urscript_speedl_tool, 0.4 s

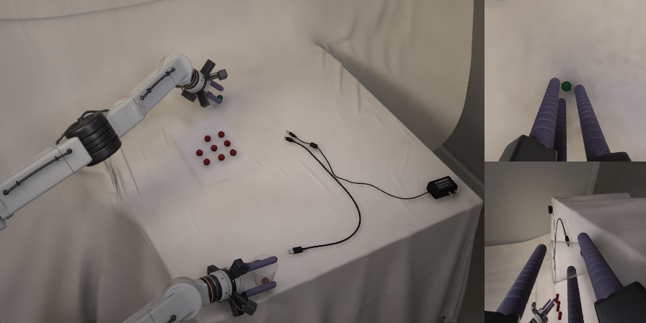R 117 1346 996, 81 25 54, 31 60 -74, 60. L -25 1359 1673, 49 74 47, 34 34 -88, 30. Camera 1390, 3 70 71, 100 -4 0

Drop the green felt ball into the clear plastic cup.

speedl(in_tool([0.001, -0.001, -0.001, 0.00, 0.00, 0.00]), a=5) # right
rq_move(134) # right
speedl(in_tool([0.000, 0.002, 0.040, 0.00, 0.00, 0.00]), a=5) # left
rq_move(189) # left
